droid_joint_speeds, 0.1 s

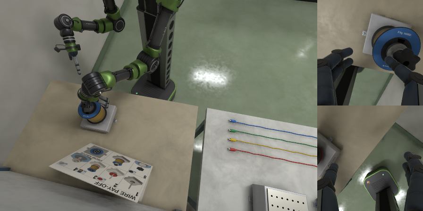R joints 13 -7 132 -141 92 -68, 473 -236 1066, 34 -6 -94, -45 -88 -11, 126, tips 0 -75 146, 12 74 147, -12 74 147. L joints -8 27 97 31 -95 138, 617 84 1093, 0 -1 -100, 49 -87 1, 63, tips 0 38 145, 12 -42 146, -12 -42 146. Torso joints 735. Base. Camera 719 539 1836, -33 -21 -92, -52 85 -1

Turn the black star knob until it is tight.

[0.01, -0.03, 0.04, 0.01, 0.01, 0.00, 0.00, 0.000, 0.000, 0.000, 0.000, 0.000, 0.000, 0.000, 0.000, 0.000, -0.11, 0.21, -0.33, -0.06, 0.17, 0.01, 0.48, 0.000, 0.000, 0.000, 0.000, 0.000, 0.000, 0.000, 0.000, 0.000, 0.000, 0.004, 0.003, 0.00]
